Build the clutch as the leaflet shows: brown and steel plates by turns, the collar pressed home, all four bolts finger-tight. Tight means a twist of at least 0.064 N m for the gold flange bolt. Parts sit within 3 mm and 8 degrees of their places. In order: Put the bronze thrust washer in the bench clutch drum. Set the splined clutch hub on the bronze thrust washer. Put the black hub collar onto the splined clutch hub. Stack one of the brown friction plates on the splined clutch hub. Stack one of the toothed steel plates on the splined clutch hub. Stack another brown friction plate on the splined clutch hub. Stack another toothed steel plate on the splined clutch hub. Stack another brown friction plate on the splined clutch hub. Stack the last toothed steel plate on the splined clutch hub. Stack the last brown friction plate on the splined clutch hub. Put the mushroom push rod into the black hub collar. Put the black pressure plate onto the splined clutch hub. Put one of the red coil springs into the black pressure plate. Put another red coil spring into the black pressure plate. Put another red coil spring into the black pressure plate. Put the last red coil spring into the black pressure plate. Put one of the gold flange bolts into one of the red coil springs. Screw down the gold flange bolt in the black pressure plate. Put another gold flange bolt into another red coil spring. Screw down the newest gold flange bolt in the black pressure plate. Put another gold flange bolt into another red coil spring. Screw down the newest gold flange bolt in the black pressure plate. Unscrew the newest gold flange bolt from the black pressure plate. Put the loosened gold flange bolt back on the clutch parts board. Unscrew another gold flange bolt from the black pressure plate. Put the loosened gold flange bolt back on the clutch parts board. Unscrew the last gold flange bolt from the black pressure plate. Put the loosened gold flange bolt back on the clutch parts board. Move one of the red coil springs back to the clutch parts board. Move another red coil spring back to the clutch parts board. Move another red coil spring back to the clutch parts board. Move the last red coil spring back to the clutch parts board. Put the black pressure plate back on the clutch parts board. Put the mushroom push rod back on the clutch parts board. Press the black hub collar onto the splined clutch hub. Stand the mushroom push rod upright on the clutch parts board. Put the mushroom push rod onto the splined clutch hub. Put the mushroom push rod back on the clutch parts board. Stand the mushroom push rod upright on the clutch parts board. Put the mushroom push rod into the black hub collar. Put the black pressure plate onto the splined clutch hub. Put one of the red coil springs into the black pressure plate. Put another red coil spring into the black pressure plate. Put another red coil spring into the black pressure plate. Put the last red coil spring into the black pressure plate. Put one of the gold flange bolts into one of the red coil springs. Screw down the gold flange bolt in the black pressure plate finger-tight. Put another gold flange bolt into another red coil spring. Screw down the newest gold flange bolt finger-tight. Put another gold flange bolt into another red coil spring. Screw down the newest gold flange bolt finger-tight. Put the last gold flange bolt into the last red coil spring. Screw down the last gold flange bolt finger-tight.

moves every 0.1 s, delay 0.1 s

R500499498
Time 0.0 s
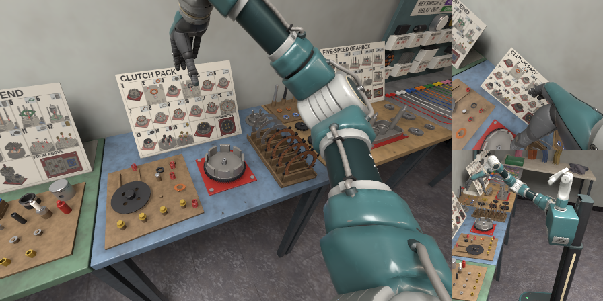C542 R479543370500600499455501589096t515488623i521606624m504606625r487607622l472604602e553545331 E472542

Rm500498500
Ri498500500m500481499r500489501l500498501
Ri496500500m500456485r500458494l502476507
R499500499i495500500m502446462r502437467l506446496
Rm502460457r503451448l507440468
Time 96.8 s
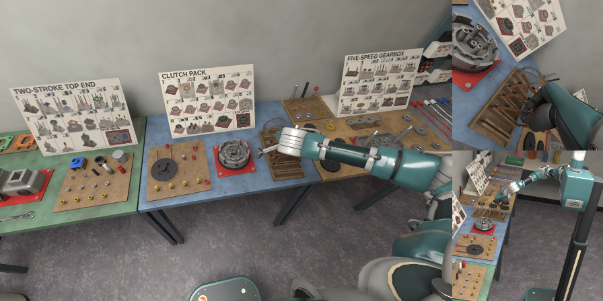C553 R561648359538593503489501599000t515538624i517551625m506543573r490540565l479540558e608576285 E489553

R499486499i501492497m500500497r500500497l501501498
R499472499m500500497r500500497l501501498
R498459498500499499500m500500497r500500497l500501498
R497451498500497497500
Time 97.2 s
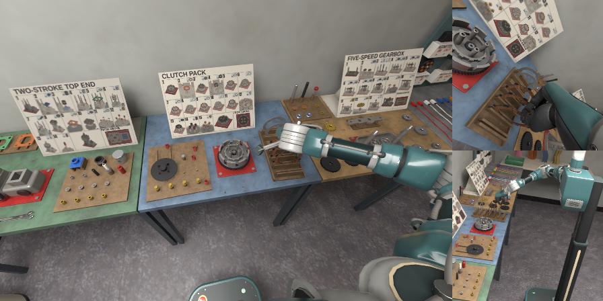C553 R561640359538592503489501599000t515536624i517549625m507543569r490540561l479541555e610573284 E489553

R493449498500493493500i501496499m500500497r500501497l500500498
R488454497500489488500
R483467497500484483500t501510497m500500497l500501498e493492513
R480480496500481480500t501511497r499501498
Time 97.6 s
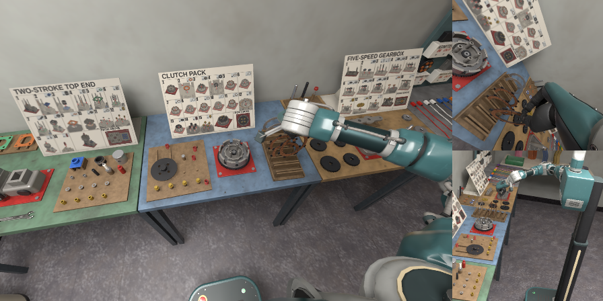C553 R557620359549587509476503597000t515537624i517550625m507543566r491541558l479541552e609568288 E489553

R479489496500480479500
R480494495500479479500t502509497i501493497m500501499r499501499l500500499
R481496495500479479500
R481497495500479479500
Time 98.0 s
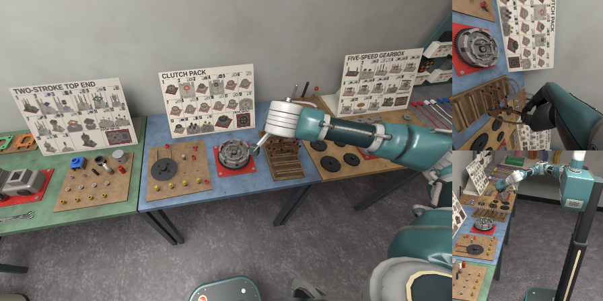C553 R550615358568569527450515585000t515539624i517551626m507544564r490542556l478542551e605569294 E489553

R481499495500480479500
R481501495501480480500
R481502495501479480500e492499508
R482504495500479479500e493498508
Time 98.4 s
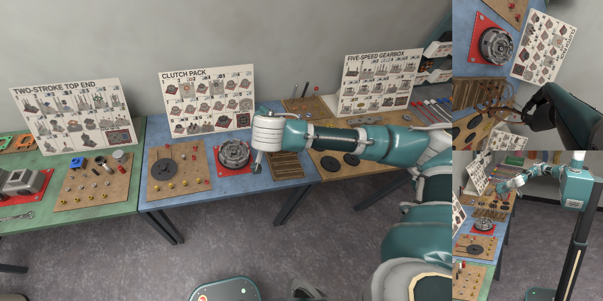C553 R543614358574547549434533567000t515539624i517551625m507544563r490542556l478542551e600569298 E489553

R482508495500479479500
R483511495500479479500
R484515495500479480500
R484518495500479480500
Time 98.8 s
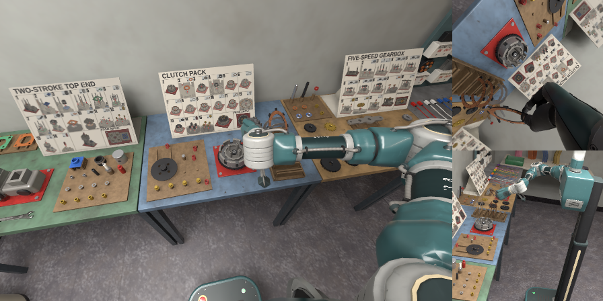C553 R536616357567527569430553548000t515539624i517551625m507544563r490542556l478542551e598570301 E489553

R484522496501479479500
R484524496501479479500
R485525496500480479500e492502506
R485525496500479480500e491501506
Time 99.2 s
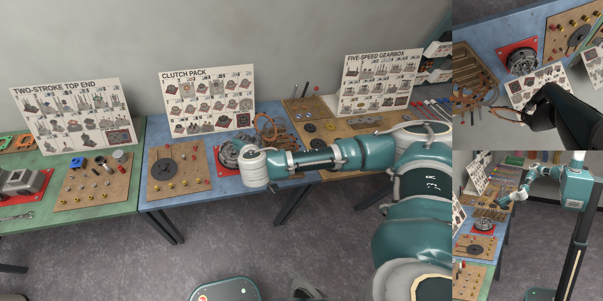C553 R529625357547509588438574526000t515539624i517551625m507544563r490542556l478542551e594573303 E489553

R485524497500479480500
R486525497500479479500
R487527497500479479500
R487530497500479480500
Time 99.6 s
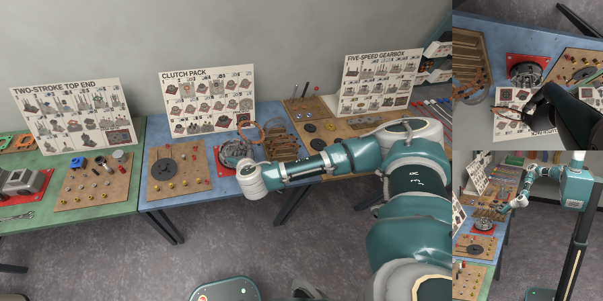C553 R521637356515498599461592508000t515539624i517551625m507544563r490542556l478542551e589574306 E489553

R490535498500480480500
R493540499500482482500
R496538499500488488500e493517498
R498530498500494494500
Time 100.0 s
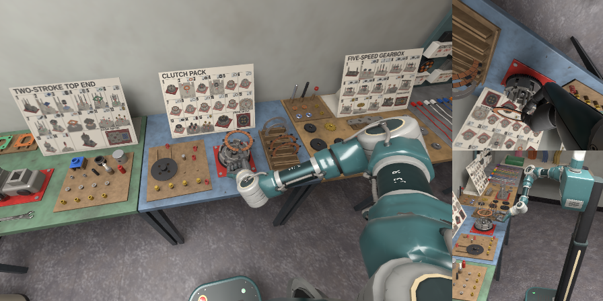C553 R516651356489497599484599501000t515539624i517551625m507544563r490542556l478542551e585577308 E489553

R499516498
hold
R500500499
hold
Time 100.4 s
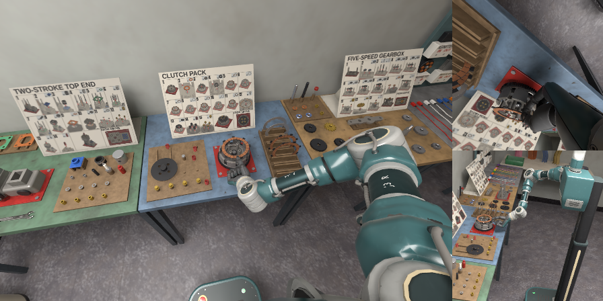C553 R516659356483498599490599500000t515539624i517551625m507544563r490542556l478542551e584582307 E489553

hold
hold
R499500499498499501500
R500502500496496503500
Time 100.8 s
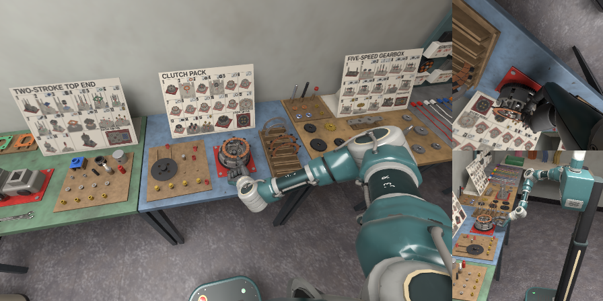C553 R516660356483498599489599500000t515539624i517551625m507544563r490542556l478542551e584582307 E489553

R500503500496495504500
R501504499496495503500
R500504499
R499504499499499501500
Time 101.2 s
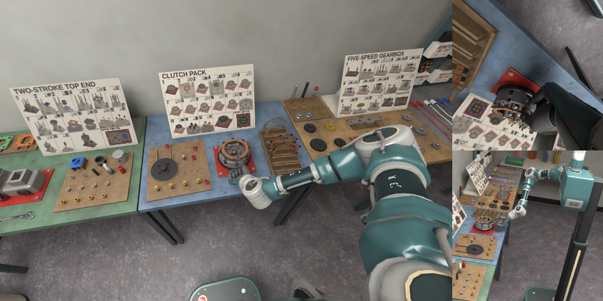C553 R516661356477503597485599493000t515539624i517551625m507544563r490542556l478542551e587580306 E489553

R498504499
R499505499
R500506500
R501506500
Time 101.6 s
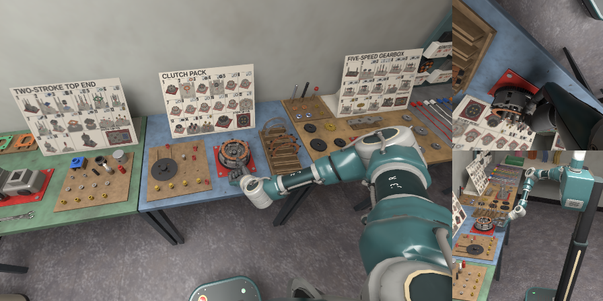C553 R516663356476504597484598492000t515538624i517551625m507544563r490542556l478542551e586581306 E489553

R501505499t503509497i500493498m500501499r500501500
R501504499
R501503499
R500502499t502508498i501494498
